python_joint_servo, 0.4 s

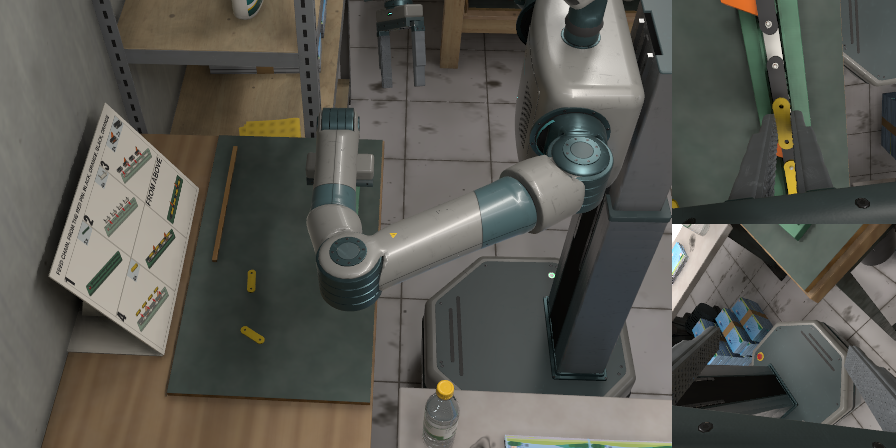R joints 46 83 -55 136 -65 59 -172, 359 -247 105, -8 68 -73, 51 -60 -61, 128. L joints 90 34 -94 123 88 -86 -1, 482 113 69, 0 0 -100, -100 2 0, 15. Torso joints 689. Base. Camera 399 1239 1496, 5 -61 -79, -100 -5 -3
right.servo_j([0.811, 1.452, -0.957, 2.366, -1.131, 1.036, -3.002])
right.gripper.move(0.128)
left.servo_j([1.571, 0.586, -1.647, 2.150, 1.529, -1.509, -0.022])
left.gripper.move(0.015)
torso.move(0.689)
base.move(0.000, 0.000, 0.000)

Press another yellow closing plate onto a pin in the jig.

left.servo_j([1.566, 0.587, -1.649, 2.151, 1.522, -1.506, -0.022])
left.gripper.move(0.000)
